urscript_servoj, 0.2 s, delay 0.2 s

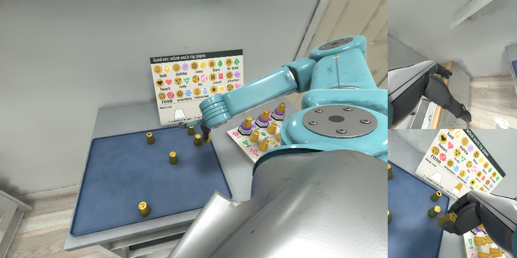R joints 74 89 -99 135 31 -83 115, 338 -437 927, 0 0 -100, 57 -82 0, 22, tips 16 27 125, 21 65 125, 4 64 126. L joints 123 26 -53 65 67 -115 31, 520 226 1426, 0 0 -100, -100 0 0, 96, tips 15 12 123, 21 -106 124, 4 -106 125. Torso joints 349. Base. Head -52 46. Camera 104 -64 1406, 43 -55 -72, -79 -62 0
servoj([1.2887, 1.5519, -1.7308, 2.3640, 0.5418, -1.4434, 2.0096]) # right
rq_move(196) # right
set_thumb([0.016, 0.027, 0.125]) # right
set_index([0.021, 0.065, 0.125]) # right
set_middle([0.004, 0.064, 0.126]) # right
servoj([2.1508, 0.4478, -0.9229, 1.1297, 1.1624, -2.0147, 0.5409]) # left
rq_move(0) # left
set_thumb([0.015, 0.012, 0.123]) # left
set_index([0.021, -0.106, 0.124]) # left
set_middle([0.004, -0.106, 0.125]) # left
set_torso([0.349])
set_base([0.000, 0.000, 0.0000])
set_head([-0.9074, 0.8032])

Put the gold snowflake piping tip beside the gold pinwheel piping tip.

servoj([1.2811, 1.8447, -1.7766, 2.3956, 0.5315, -1.3084, 1.9927]) # right
rq_move(236) # right
set_thumb([0.016, 0.039, 0.122]) # right
set_index([0.021, 0.059, 0.124]) # right
set_middle([0.004, 0.057, 0.123]) # right
servoj([2.1629, 0.4423, -0.9237, 1.1158, 1.1607, -2.0173, 0.5339]) # left
set_torso([0.345])
